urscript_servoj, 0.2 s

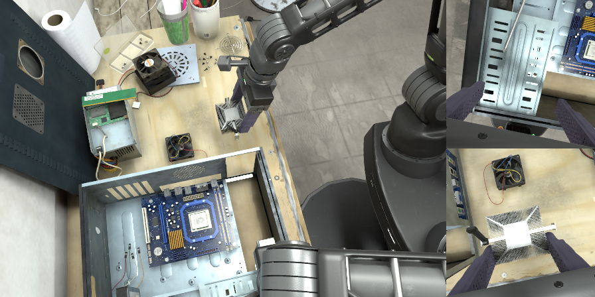R joints 3 2 -2 116 -24 48 5, 486 -284 132, 25 1 -97, 4 -100 0, 75. L joints -41 24 -30 82 -8 81 14, 518 127 223, 0 0 -100, 0 -100 0, 110. Torso joints 573. Camera 586 141 885, -5 -41 -91, -98 18 -3
servoj([0.0439, 0.0277, -0.0285, 2.0218, -0.4186, 0.8410, 0.0864]) # right
rq_move(80) # right
servoj([-0.7239, 0.4256, -0.5318, 1.4378, -0.1321, 1.4107, 0.2494]) # left
rq_move(0) # left
set_torso([0.573])

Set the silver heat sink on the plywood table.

servoj([0.0662, 0.0912, -0.0536, 2.1036, -0.4658, 0.6876, 0.1222]) # right
rq_move(102) # right
servoj([-0.7247, 0.4247, -0.5319, 1.4391, -0.1327, 1.4103, 0.2501]) # left
